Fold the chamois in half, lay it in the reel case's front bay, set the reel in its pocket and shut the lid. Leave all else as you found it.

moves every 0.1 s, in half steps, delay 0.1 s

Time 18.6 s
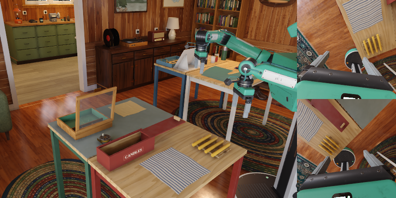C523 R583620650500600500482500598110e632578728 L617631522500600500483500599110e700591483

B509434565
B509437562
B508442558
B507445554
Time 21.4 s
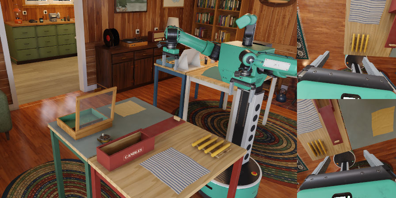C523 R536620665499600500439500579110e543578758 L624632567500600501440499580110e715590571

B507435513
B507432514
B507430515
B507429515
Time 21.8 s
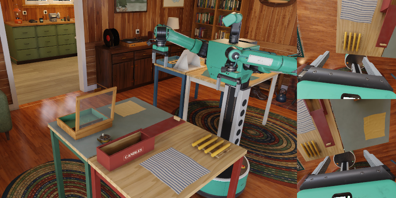C523 R518620680500600500435500576110e521578772 L611632586500600501436499577110e702590593

B508427514
B508426515
B508424516
B507425515
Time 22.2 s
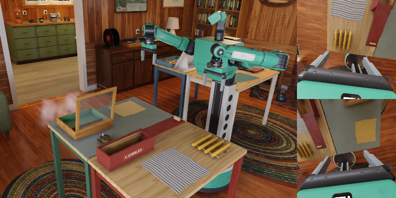C523 R498620695500600500432500573110e497578788 L595631606500600501433499574110e686590617

B507425515
B508425515
B508425516
B508427515
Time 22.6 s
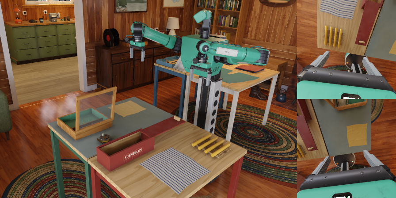C523 R478620710500600500429500570110e472578803 L579631625500600500430500571110e669590641

B507428515
B507429515
B507432514
B507435513
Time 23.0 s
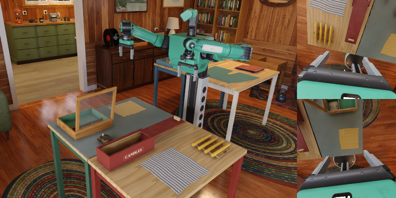C523 R457620724500600500426500567110e448578815 L562631643500600500427500568110e652590662

B506437513
B506440512
B506443512
B506446511
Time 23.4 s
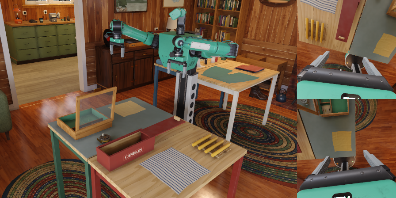C523 R440620734500600500423500564110e427578826 L547631657500600500424500565110e636590680

B505450510
B504455509
B504458509
B504463508
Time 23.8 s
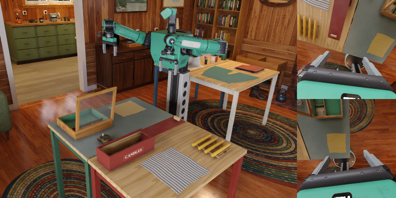C523 R426620741500600500421500562110e411578833 L535631668500600500422500563110e624590693

B503467507
B502473505
B502478504
B502482504
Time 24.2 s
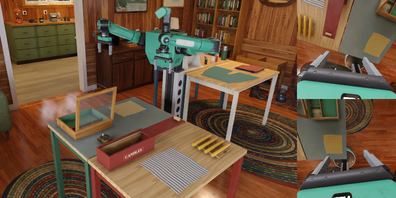C523 R417620746500600500420500561110e401578837 L528631674500600500421500562110e616590701

B501487503
B501492502
hold
hold
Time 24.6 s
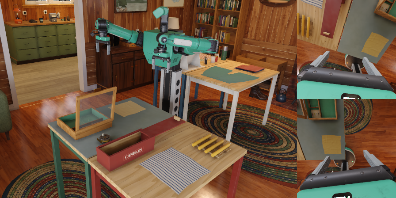C523 R414620747500600500420500560110e397578838 L526631676500600500421500561110e613590703

hold
hold
hold
hold
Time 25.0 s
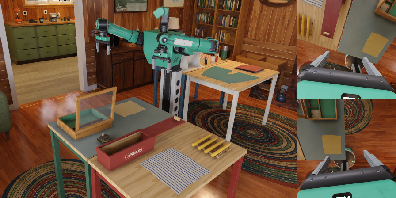C523 R415620747500600500420500560110e397578838 L526631676500600501421500561110e614590703

E509501
E532506
E564512
E597519
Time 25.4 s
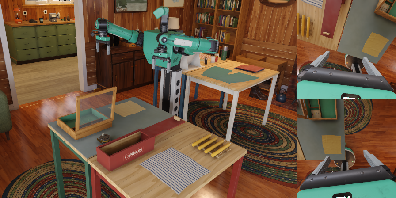C523 R415620747500600500420500560110e397578838 L526631676500600501421500561110e614590703

E624524
E640527
E643528
E633526
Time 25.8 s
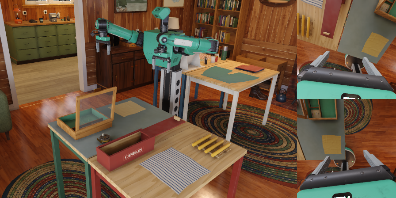C523 R415620747500600500420500560110e397578838 L526631676500600500421500561110e614590703

E610521
E577515
hold
hold
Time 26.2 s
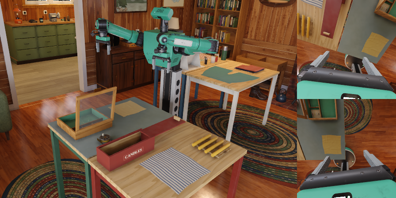C523 R415620747500600500420500560110e397578838 L526631676500600501421500561110e614590703

hold
hold
hold
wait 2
B500498502
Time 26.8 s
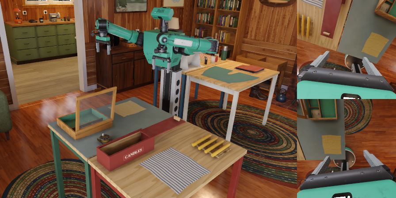C523 R415620747500600500420500560110e397578838 L526631676500600500421500561110e614590703

B499491510
B497480521
B495469533
B495460544
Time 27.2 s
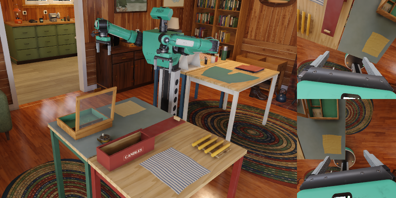C523 R416620744499600500417499555110e393578835 L531632680500600501417499556110e616590713

B494451554
B494443561
B494437567
B494435571
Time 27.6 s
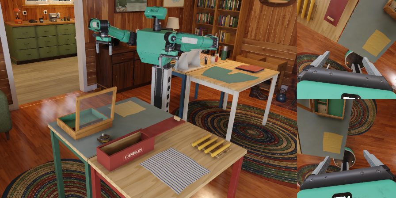C523 R418620739500600500408500540110e380578824 L543631697500600500409499541110e621590744

B493434573
B493433573
B494435570
B494439566
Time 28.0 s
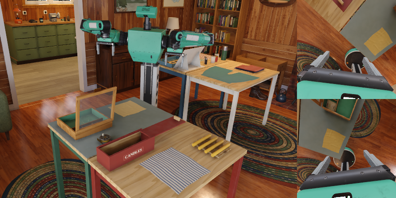C523 R423620734500600500402500519110e367578807 L554631719499600500402499520110e620591781

B494446559
B494453551
B495462541
B497473530
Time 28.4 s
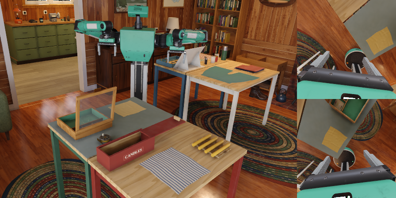C523 R426620730500600500400500504110e360578795 L558631735500600500400500505110e614591808

B498484518
B499493507
B501495503
B504490506
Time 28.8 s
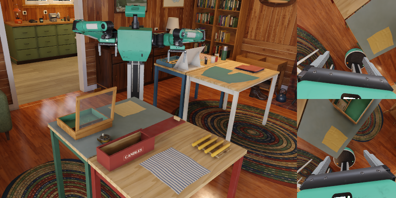C523 R427620729500600500400500500110e358578791 L559631739500600500400500501110e612590813

B506482511
B509474514
B511467518
B513461522
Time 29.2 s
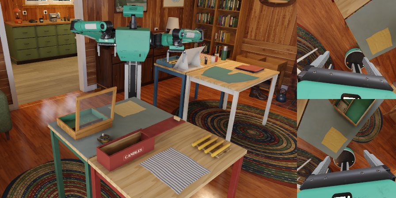C523 R423620724500600500400500496110e352578783 L554631739499600500400499497110e604590815

B516455526
B518450528
B519446531
B521442534
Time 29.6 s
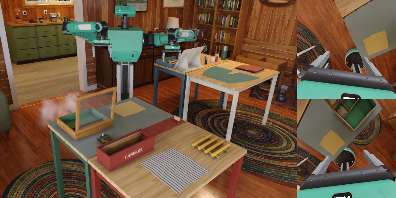C523 R416620713500600500401500488110e340578766 L546632739499600500401499489110e589590819

B522438536
B523434537
B524433538
B525432539
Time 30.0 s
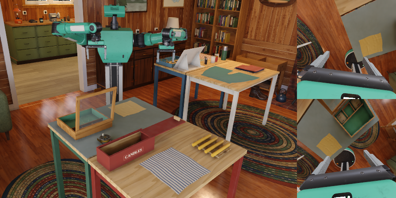C523 R408620698500600500403500477110e327578742 L534631738500600500402500478110e568590823

B525432540
B524432539
B524434538
B525434538
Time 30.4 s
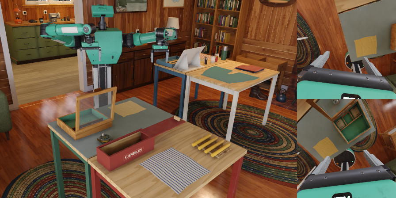C523 R403619683499600499406499465110e316578716 L523631738499600499406499467110e546590823

B523437536
B521440532
B519446530
B517451529
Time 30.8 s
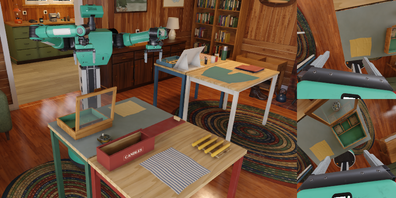C523 R396620664500600500410500456110e308579691 L510631731500600500409500457110e526590819

B515457526
B513463522
B511468519
B508474515
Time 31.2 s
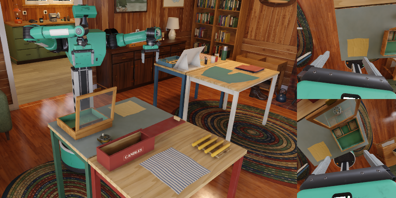C523 R396620655500600500413500450110e305579674 L505631730500600500413500451110e514590818

B506481510
B504489506
hold
hold
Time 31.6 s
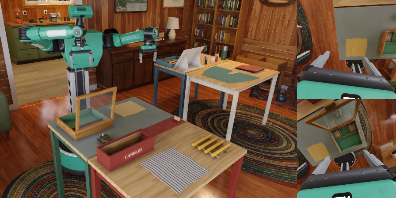C523 R396620652500600499415500448110e304579669 L503631729500600500414500449110e510590818

hold
hold
hold
hold
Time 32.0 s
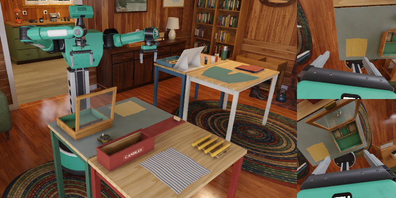C523 R396620652500600499414500448110e304579669 L503631729500600500414500449110e510590817

hold
hold
R511524513500510500460 L495520501500510500460
R522546529500520500460 L487540506500520500460
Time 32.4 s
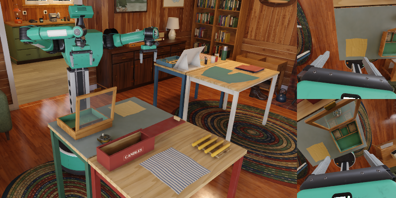C523 R396621653500600499413500451099e305579669 L503632729500600500412499452108e510591818

R535568544500528500460 L484558511500530500460
R541580552500536500460 L485568514498536499460
R543584556500538500476 L482574515498538499468
R545584557501538498500e554512499 L481574517498538499500e506528536
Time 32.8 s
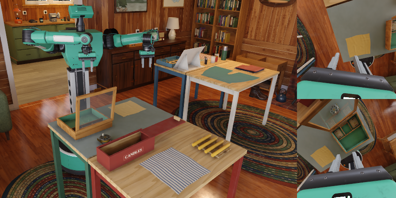C523 R405637665499600499404499473036e311583668 L499646733500600499403500475036e512597822

R545586557501538498500e559510502 L479574516500538500500
R543584556501538498500 L479572516500538500500
R545586557503540499500 L479574516498538499500
R546586555502540501500 L481574517497536501500
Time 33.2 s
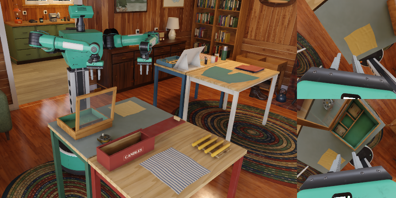C523 R415655677500600500400500502036e322587668 L495661737500600498400500503036e513602826

R545584557500538500500 L481574517499538502500
R545584557499538497500 L479574516500538500500e502524524
R546584555501540498500 L479572516500538500500e501520522
R545584554501538498500 L479572516499538502500
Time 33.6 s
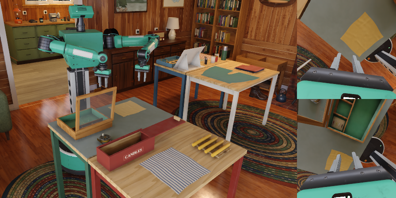C523 R425673690499600500405499531036e336594669 L491677741499600497405500531036e513608828

R546584555500538500500e584532527 L480574518499538502500
R548586556500538500500e584534531 L480574518498538499500
R547586558501538498500 L479574516498538499500
R544584556501538498500 L479574516499536502500
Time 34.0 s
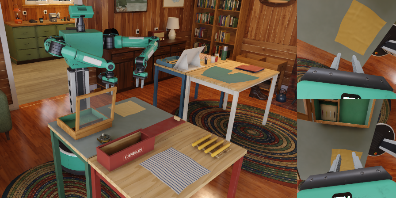C523 R435691703499600500418499557036e352603675 L486693745498600496418500557036e513613829

R541586552500538500500 L479576516499538502500
R537588547498534499500 L482576515499536502500e499520509
R526584531499522497500 L488578509500522500500
R511578513 L495574501
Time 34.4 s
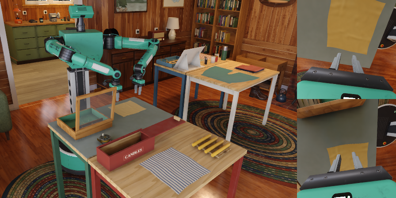C523 R443709713499600500433500575036e364614681 L483709749496600497433500574036e513618828

R502560501 L497558498
R498542496 L497540498
R498522499 L499522497
hold
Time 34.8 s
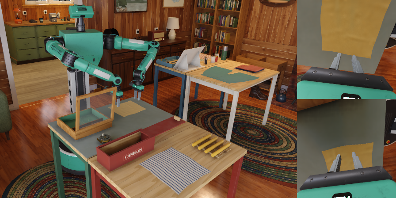C523 R443718714500600500434500575036e365621683 L483718749496600497433500575036e513622825

hold
L498502499
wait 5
R499504495 L499502495
hold
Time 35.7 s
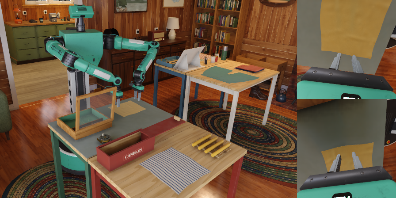C523 R443718713500600500434500575036e365621683 L483718749496600497433500574036e513622825

R499504495
hold
hold
R499514497 L498516499
R498530496502498501500 L497532498
